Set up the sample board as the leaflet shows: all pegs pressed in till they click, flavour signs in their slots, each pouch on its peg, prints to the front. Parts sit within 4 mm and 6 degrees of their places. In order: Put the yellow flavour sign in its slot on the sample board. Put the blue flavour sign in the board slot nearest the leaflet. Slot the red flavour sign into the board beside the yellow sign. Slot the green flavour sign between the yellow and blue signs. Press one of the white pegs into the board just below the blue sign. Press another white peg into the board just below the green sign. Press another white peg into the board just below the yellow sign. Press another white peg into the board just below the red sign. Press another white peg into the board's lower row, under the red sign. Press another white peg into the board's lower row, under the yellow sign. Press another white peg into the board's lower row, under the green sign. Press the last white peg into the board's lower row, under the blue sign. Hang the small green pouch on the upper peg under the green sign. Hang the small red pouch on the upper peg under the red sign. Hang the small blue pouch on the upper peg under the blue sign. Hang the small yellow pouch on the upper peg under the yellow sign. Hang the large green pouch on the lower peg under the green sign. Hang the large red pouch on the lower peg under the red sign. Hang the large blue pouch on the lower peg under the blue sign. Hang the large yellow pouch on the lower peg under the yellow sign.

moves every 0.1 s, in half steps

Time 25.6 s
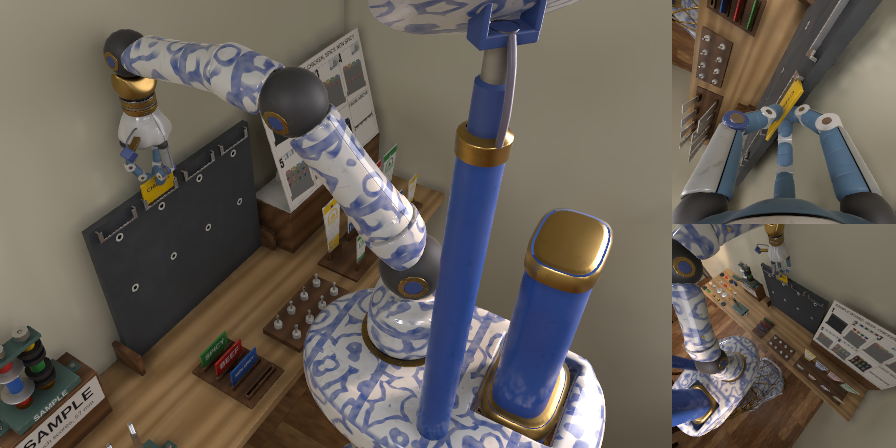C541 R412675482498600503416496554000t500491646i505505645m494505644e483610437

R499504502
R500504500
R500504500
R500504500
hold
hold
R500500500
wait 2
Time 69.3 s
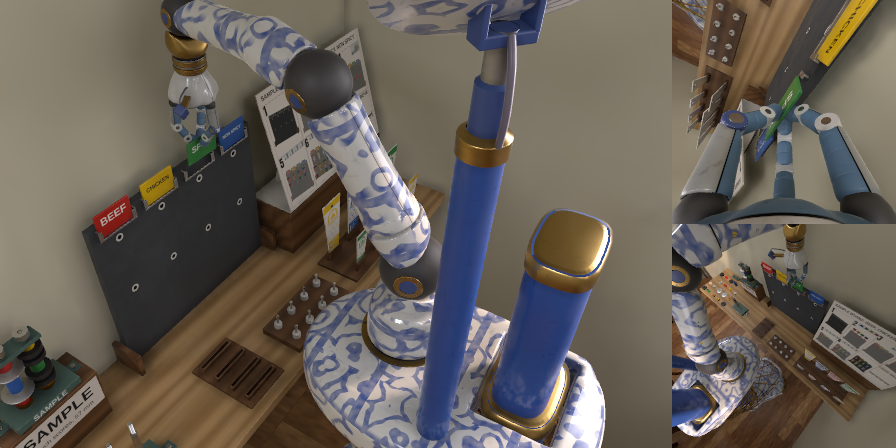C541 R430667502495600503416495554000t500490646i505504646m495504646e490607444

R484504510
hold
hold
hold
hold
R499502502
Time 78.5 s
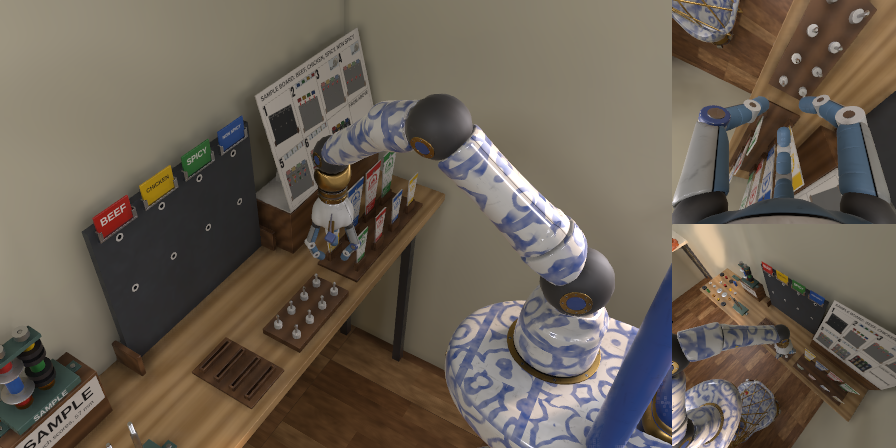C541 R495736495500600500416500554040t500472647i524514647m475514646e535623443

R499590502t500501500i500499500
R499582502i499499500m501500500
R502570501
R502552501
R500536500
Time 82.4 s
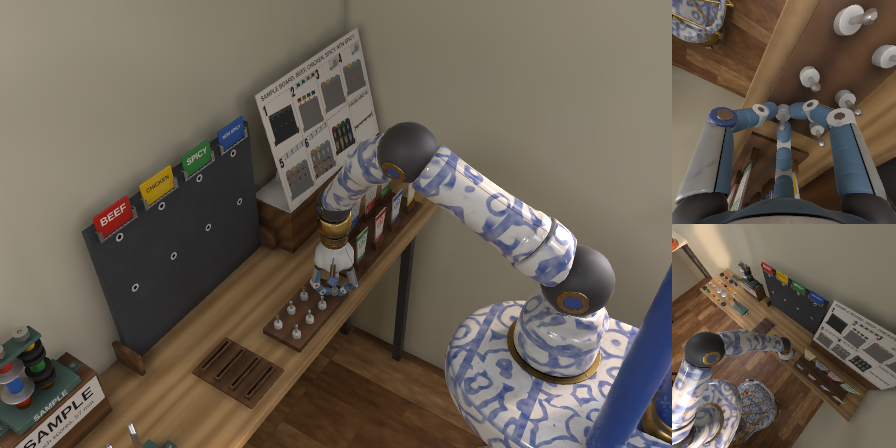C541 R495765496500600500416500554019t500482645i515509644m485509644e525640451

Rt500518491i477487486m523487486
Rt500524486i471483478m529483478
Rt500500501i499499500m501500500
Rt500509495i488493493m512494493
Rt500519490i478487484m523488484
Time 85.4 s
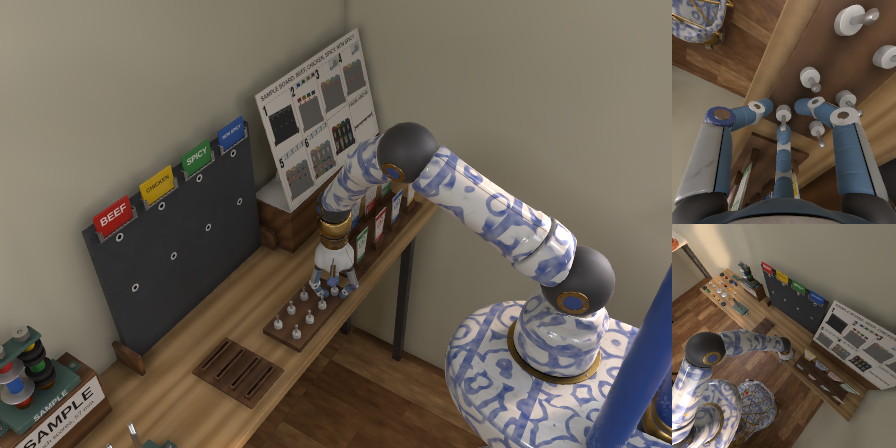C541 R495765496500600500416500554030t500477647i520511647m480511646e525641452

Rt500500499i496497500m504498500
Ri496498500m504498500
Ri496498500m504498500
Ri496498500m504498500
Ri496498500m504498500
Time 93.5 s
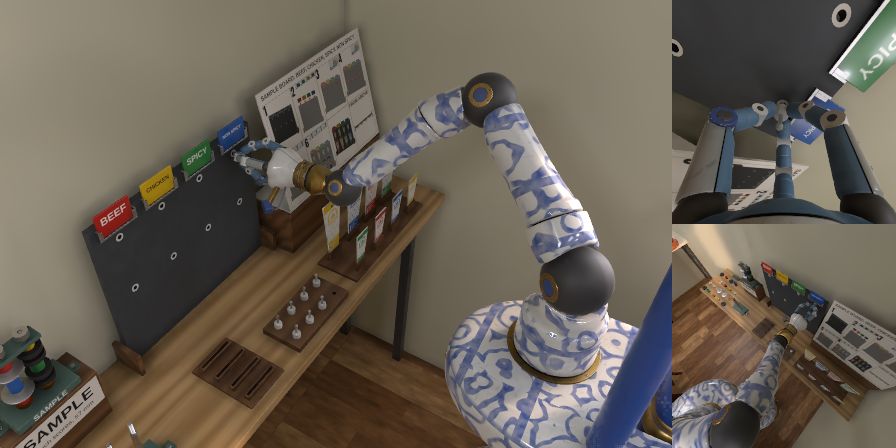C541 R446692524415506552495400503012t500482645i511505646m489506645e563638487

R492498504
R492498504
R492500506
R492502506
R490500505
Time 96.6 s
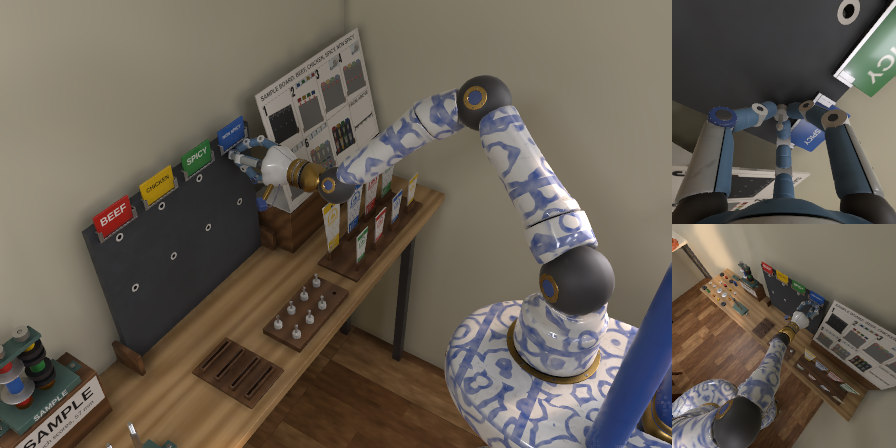C541 R443692526415506552495400503012t500482644i511506645m489506645e561639487

R501502498t500506497i491494495m509495495
Rt500502500i497498499m503498499
R501502498t500499500i501500500m499500500
Rt500498500i501501500m499501500
R503502497
R508502494m500500499
R516500490t500501500
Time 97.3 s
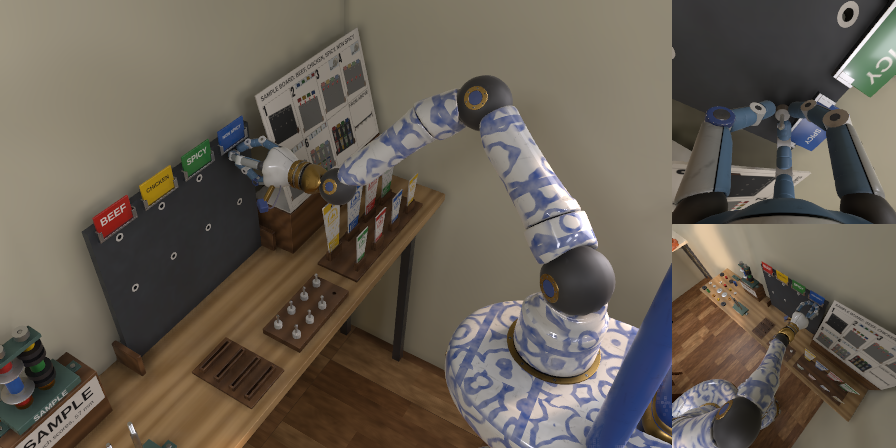C541 R444692525415506552495400503017t500480644i513507646m487508646e562639487

R524500484t500502500i500499499e518492502
R529498482i503501500m498501500
R531500482t500500501i505503500m495503501
R526500483t500498501i505504501
R521500486t500497501i504503501m496502501
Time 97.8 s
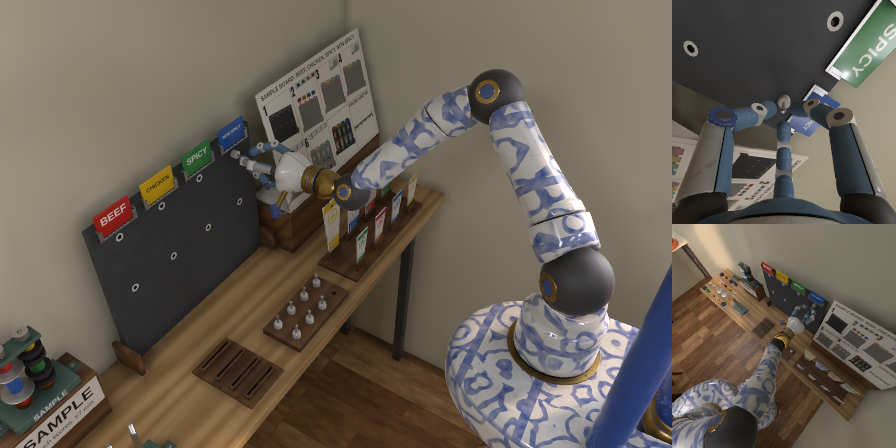C541 R451692521415506552495400503021t500481645i516509645m484509645e566635487

R513500492t500498501
Rm499501501
Rt500499501m499501501
hold
Rt500499500i501501500m499501500
R511500493
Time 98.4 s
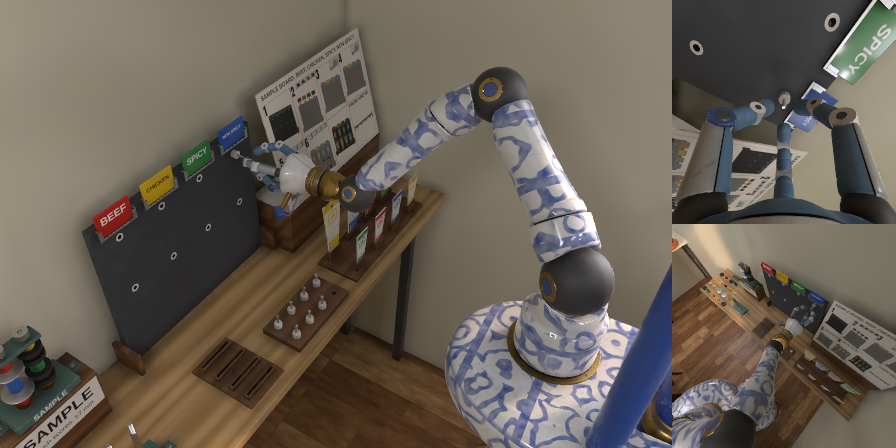C541 R453692520415506552495400503026t500478647i518510646m481511647e567635487

R522500484t500499500i502501500m499501500
R532504477497500495500
R536514473493500489500t500498500m499501500
R532526472489500482500
R525534474484500476500i501501500m498501500e509470480
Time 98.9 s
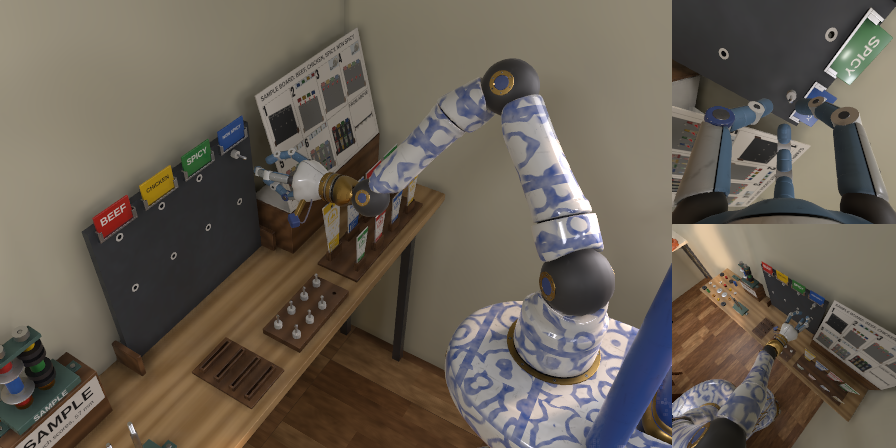C541 R461696514415514551488401507030t500476646i520511646m480512647e571629483

R522540477482500471500
R522540477480502471500t500499500i501501500
R520540475480502471500
R520540475480500469500t500499500i501501500m499500500
R522542477480500469500t500499500
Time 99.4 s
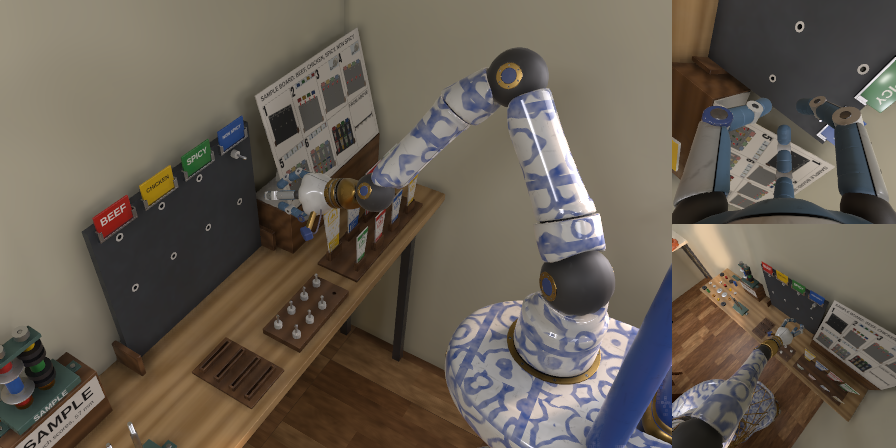C541 R467708508423544547463410523033t500475646i521513646m479512647e570621476

R520540477480500469500i501500500
R520540477480500469500
R520542477482500469500
R522542477482502469500
R522542477480502469500
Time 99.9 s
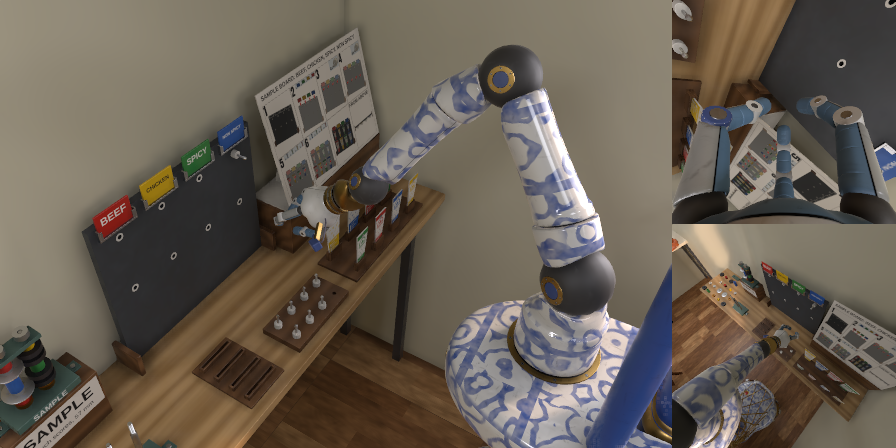C541 R473720502439570538441428537035t500474646i522513646m478512647e563615465

R520542477480502471500
R520542477482500471500
R518540476482500471500
R518538476482502471500
R517540478482502469500
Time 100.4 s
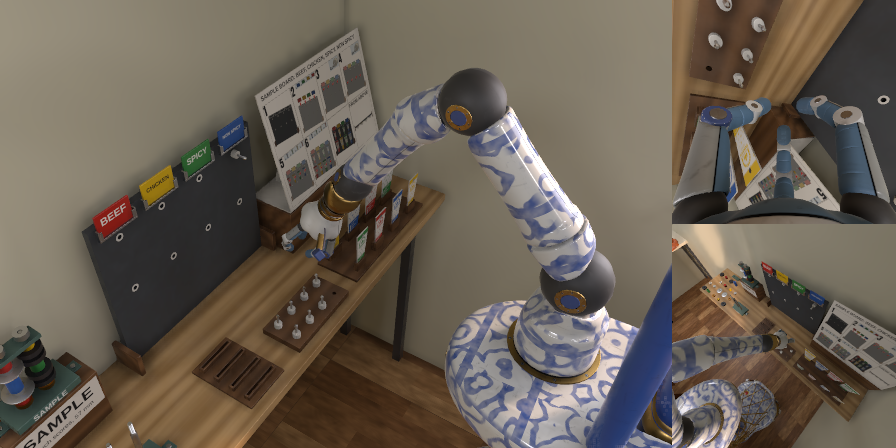C541 R478731495459588524426453547035t500474646i522513646m478512647e544615443

R521544479483500467500
R521546479482500469500
R521544479482502469500
R521544479482502469500
R519546479482500469500
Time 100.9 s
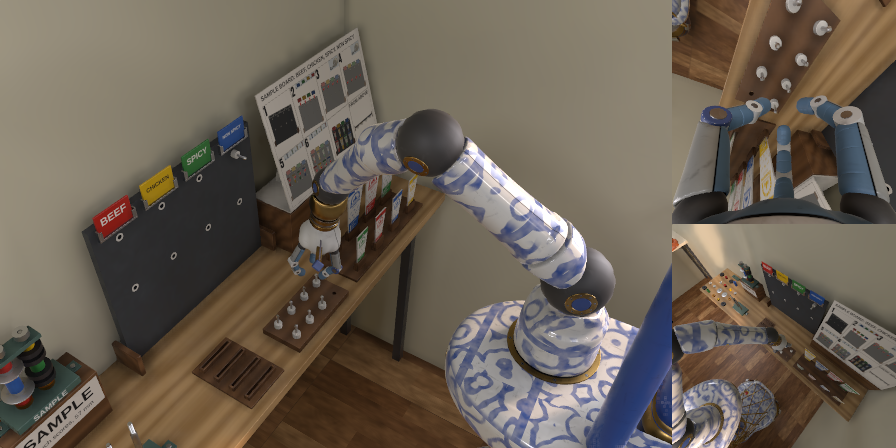C541 R484743489485598509417483553035t500474646i522513646m478512647e530626435

R517554480485500474500
R513562485489500482500
R507566492493500489500
R503566497
R502554501
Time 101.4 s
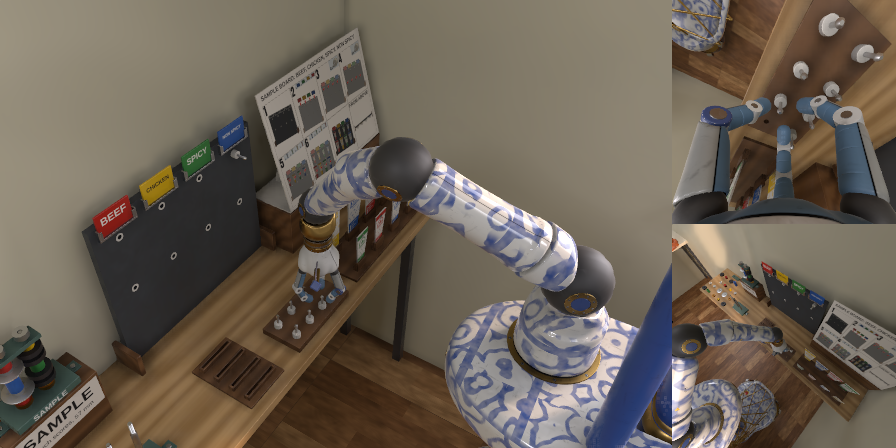C541 R487759485500600500416500554035t500474646i522513646m478512647e521639438

R502538501
R500520500
hold
hold
hold
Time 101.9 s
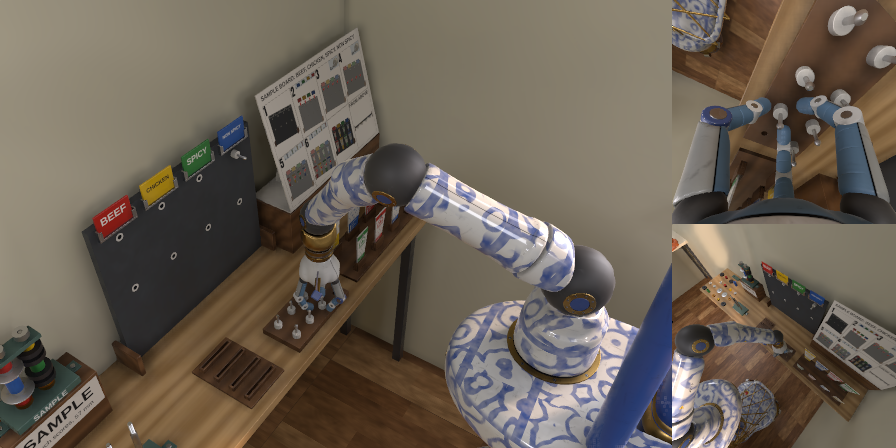C541 R487765485500600500416500554035t500474646i522513646m478512647e520642439

R503502499
R504504499t500502500i498499500m502499500
R504504501t500502499i497498499m504498499
Rt500506498i492496497m509495497
Rt500501500i499500500m502499500
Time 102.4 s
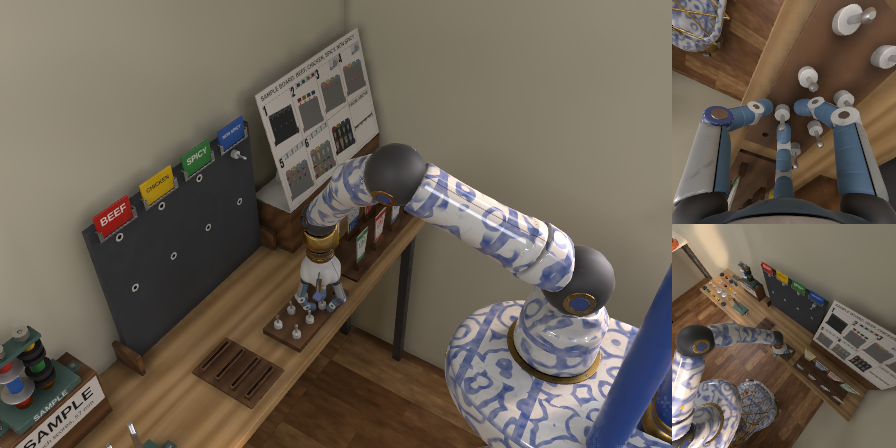C541 R488765485500600500416500554028t500477646i519511645m481511646e520643440

Rt500504499i496498498m505498498
Rt500499502i502501502m499501502
Rt500503501i499499501m502499501
hold
Rt500505500i497498501m504498500
Rt500505500i497498500m504497500
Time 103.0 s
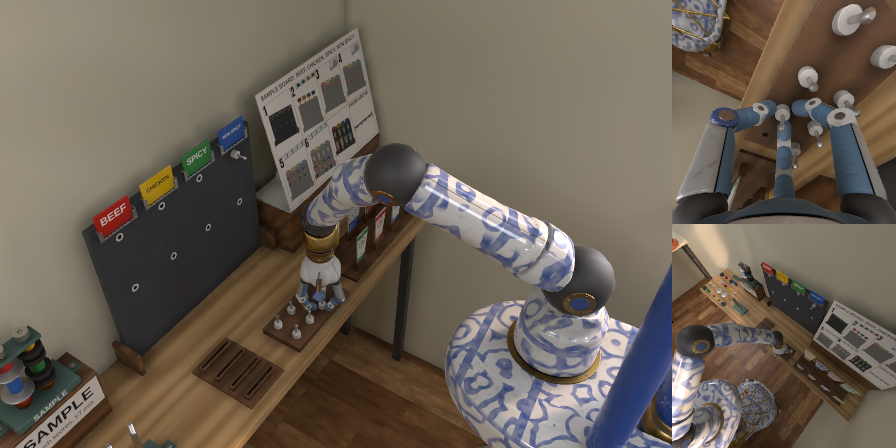C541 R488765485500600500416500554021t500481647i517510646m485509646e520643440

Rt500505500i496498500m504497500
Rt500499500i496498500m504497500
Rt500499500i496498500m500500499
R500500500i498499500m500500499
Rt500507497i495497497m506497496
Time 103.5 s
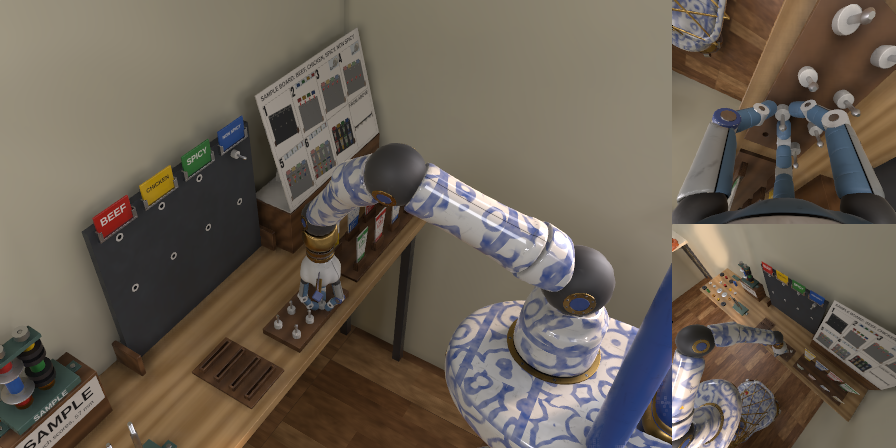C541 R488765485500600500416500554016t500482647i513507647m487507647e520643440

Rt500511496i490494494m513493494
hold
hold
Rm511493494
hold
R500498500
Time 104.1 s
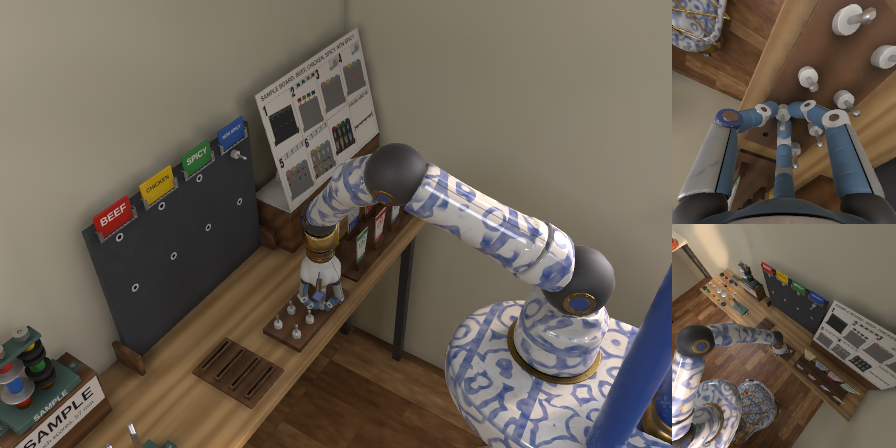C541 R488765485500600500416500554012t500484647i512507646m489507646e520643440

R500494500
R500490500
R500486500
R500482500
R502478501
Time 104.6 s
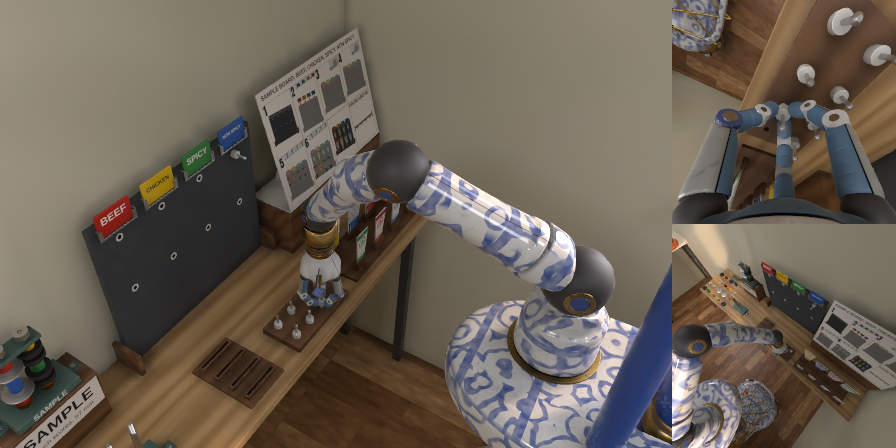C541 R488762485500600500416500554012t500484647i512507646m489507646e521641439

R502472501
R500468500e507484485
R500468500
R498466499
R496456501501500503500
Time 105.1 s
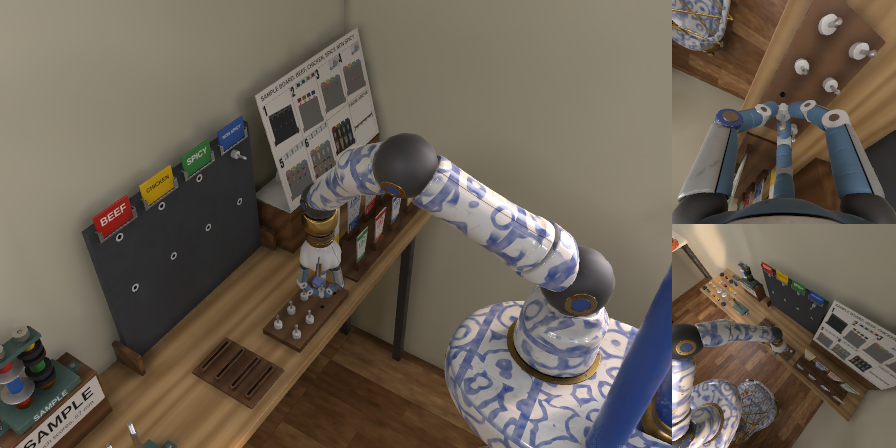C541 R488753485499600500416499554012t500484647i512507646m489507646e523636436

R491450501504500508500
R482450503510500516500
R475456505516500524500
R472458504519500527500
R469458505519500527500
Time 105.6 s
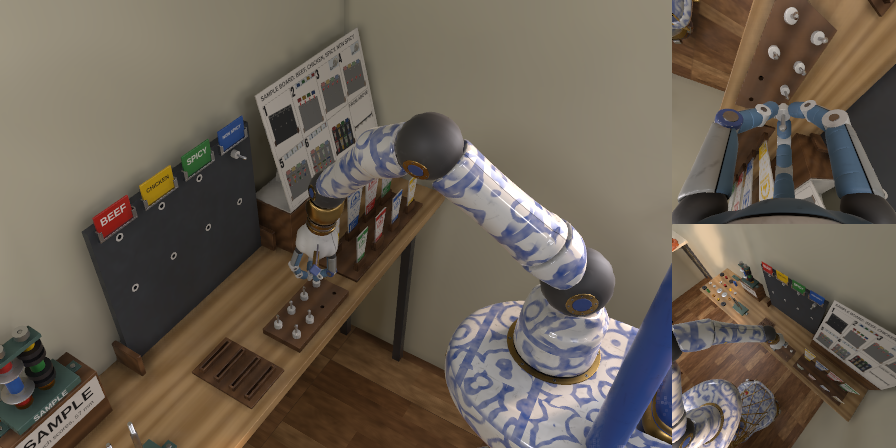C541 R482741486481597512418478552012t500484647i512507646m489507646e530625433

R469458505518500529500
R469460505518500529500
R469460505518500529500
R467460504518500529500t500510495i490495494m512493493
R470462507518500529500
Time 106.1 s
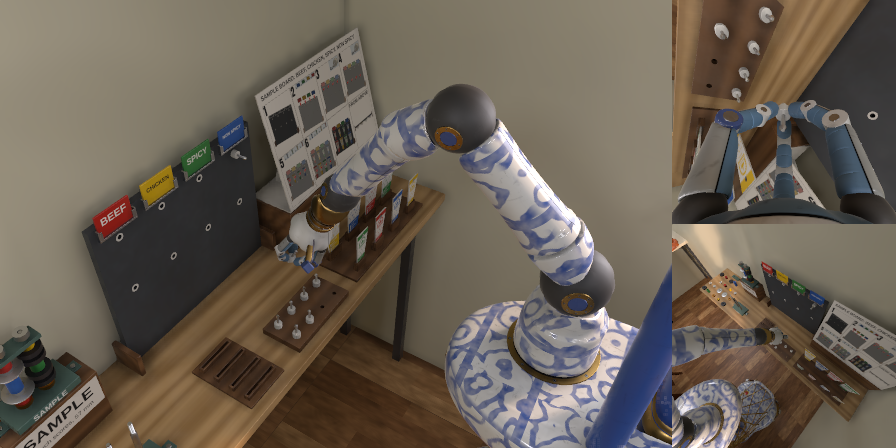C541 R472730488457586527427449546012t500485647i512507646m489507646e541616437

R472460508519500527500
R470456507520500529500t500510495i488494494m513492492
R465454506520500531500t500511495i487493493m515491491
R465454506518500531500t501512494i486492492e537508562
R465458504518498531500
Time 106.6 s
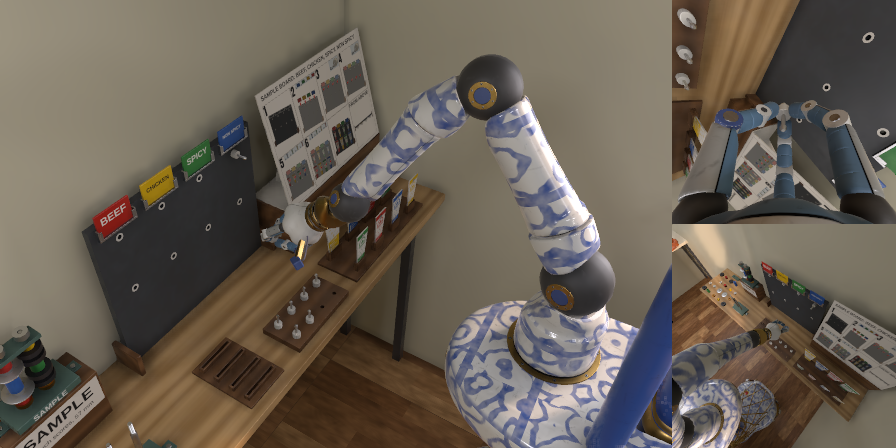C541 R464718490438567541444425536012t500485646i512508646m489507646e554614455

R465460506518498531500m515491491
R467462506518498531500
R467462506518500529500
R466462508518500529500
R466464508518498531500
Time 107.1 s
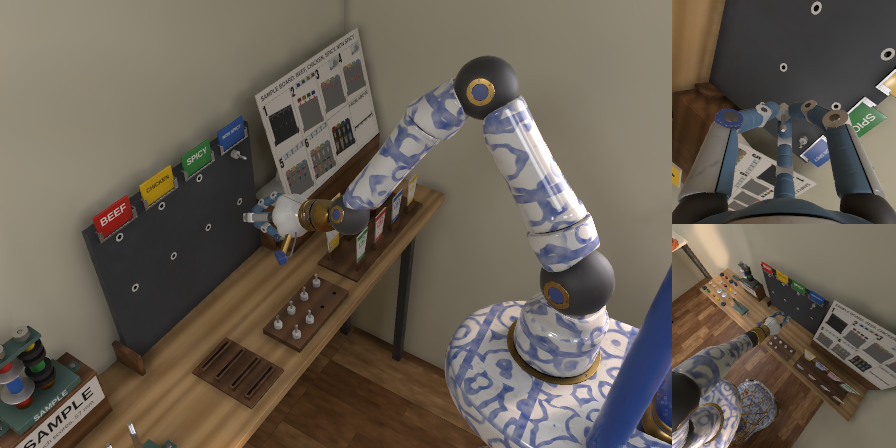C541 R454706492423541550466409522012t500485646i512508646m490507646e554618462

R467464506520498531500
R467464506520500529500
R465466506518500529500
R464466508518500529500
R465466510518500529500
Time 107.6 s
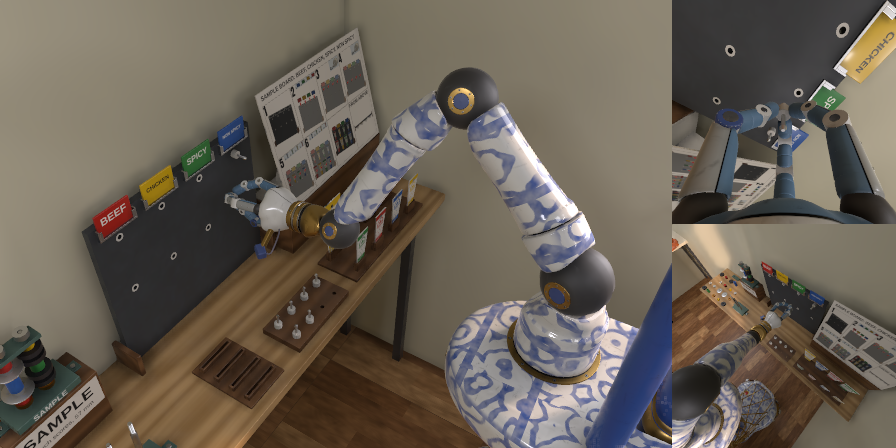C541 R445696494416511554491401506012t500485646i512508646m490507646e549624466

R462474513514498521500
R459484517510498514500e478534518
R462494520
R471498518501500503500
R485500508
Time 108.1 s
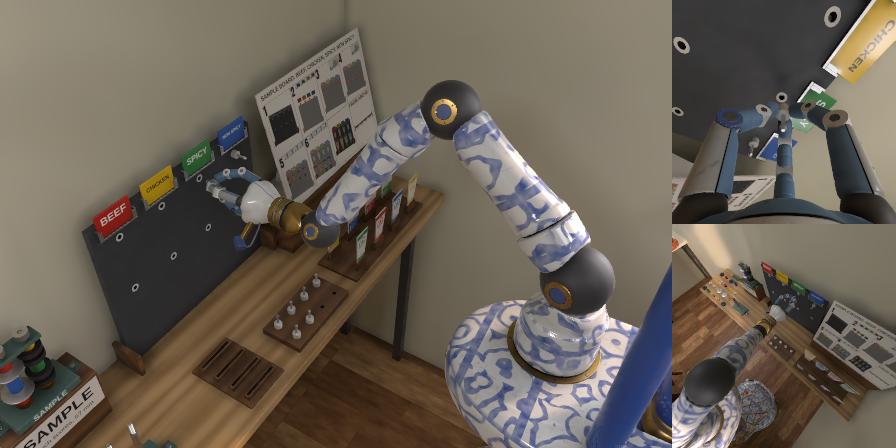C541 R436692499416500554500400500012t500485646i512508646m490507646e544631469

Rt501510495i489493494m513492492
Rt501508497i491495496m510493494
Rt501508497
R499500502t501509496i490494495m511492493
R497500503t501510495m512492492
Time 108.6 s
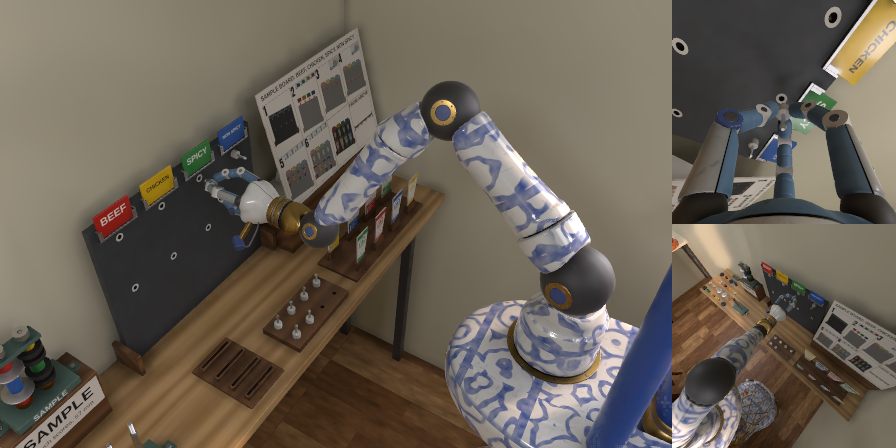C541 R436692499416500554500400500012t500485647i512508646m490507646e543632469

R494502506t501510495
R492502506t501510495i489493494
R492500506
R494500506500502500500
R494500506
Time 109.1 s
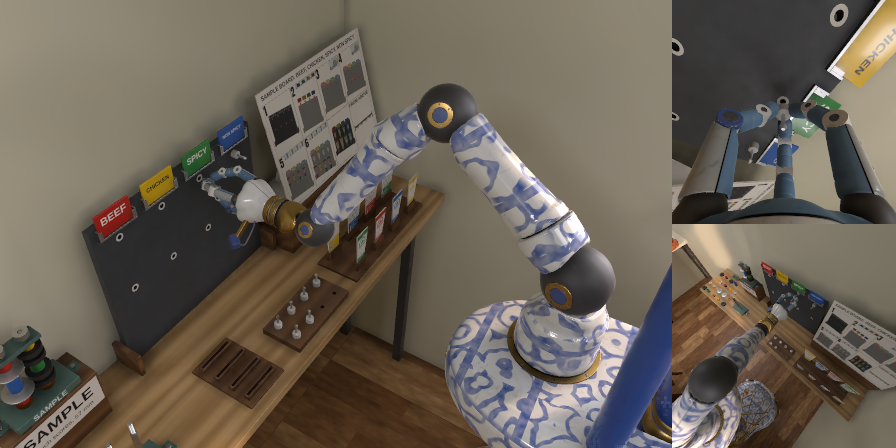C541 R434692500416500554500400500012t500485647i512507646m490507646e542633469

R494500506
R494502506
R492502506
R492500506t501510495m511492493
R492498506t501510495
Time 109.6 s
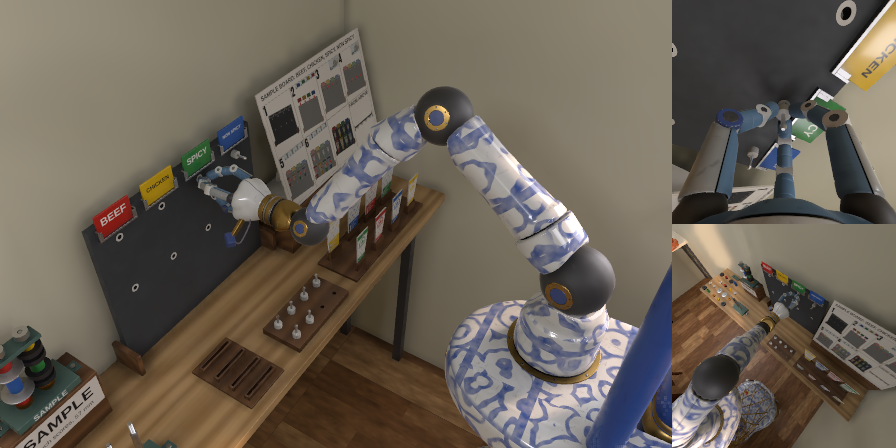C541 R432693502416500555500400500012t500485646i512507646m490507646e541635469

R492500506t501510495
R492500506t501510495
R491500508t501511495i488493494m512491493
R492500506t501512494i486492492m514490491
R500500500t501514493i485491491m515490490
